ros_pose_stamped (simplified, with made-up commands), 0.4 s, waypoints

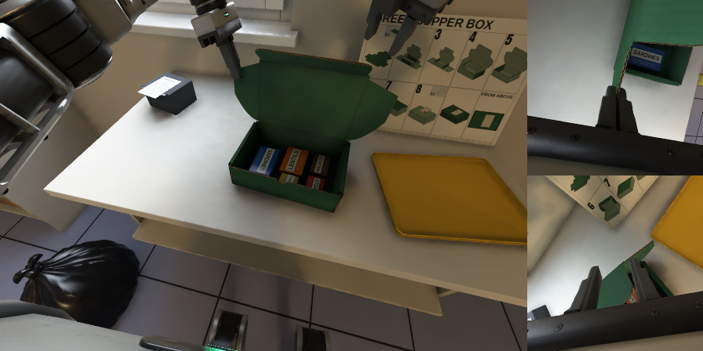R 540 -114 298, 49 -12 -87, -60 -77 -23, 40. L 596 157 194, -10 -33 -94, -99 13 6, 2. Base. Camera 115 13 427, 63 11 -77, 17 -99 0
right_pose: {position: {x: 0.5403, y: -0.1144, z: 0.2978}, orientation: {x: -0.905, y: 0.338, z: -0.256, w: 0.032}}
right_gripper: {position: 0.0397}
left_pose: {position: {x: 0.5960, y: 0.1572, z: 0.1937}, orientation: {x: 0.654, y: -0.736, z: 0.092, w: 0.151}}
left_gripper: {position: 0.0017}
base: {forward: 0.0000, left: 0.0000, turn_left: 0.000}

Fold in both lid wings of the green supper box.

right_pose: {position: {x: 0.5433, y: -0.1628, z: 0.2855}, orientation: {x: -0.811, y: 0.574, z: -0.067, w: 0.088}}
left_pose: {position: {x: 0.5955, y: 0.1569, z: 0.1936}, orientation: {x: 0.653, y: -0.736, z: 0.092, w: 0.154}}
left_gripper: {position: 0.0000}
base: {forward: 0.0000, left: -0.0001, turn_left: 0.000}
